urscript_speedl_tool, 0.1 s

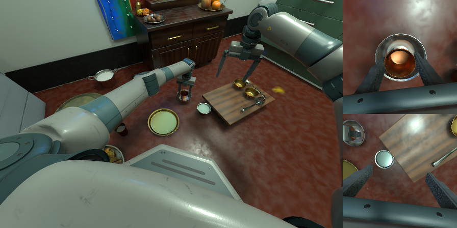R 324 407 515, 0 100 0, 96 0 -29, 128. L 103 685 652, 0 100 0, 96 0 -29, 67. Camera 742, 0 83 56, 100 0 0

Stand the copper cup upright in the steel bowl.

speedl(in_tool([0.000, 0.000, 0.000, 0.00, 0.00, 0.00]), a=5) # right
rq_move(0) # right
speedl(in_tool([-0.004, -0.001, 0.011, 0.00, 0.00, 0.00]), a=5) # left
rq_move(129) # left
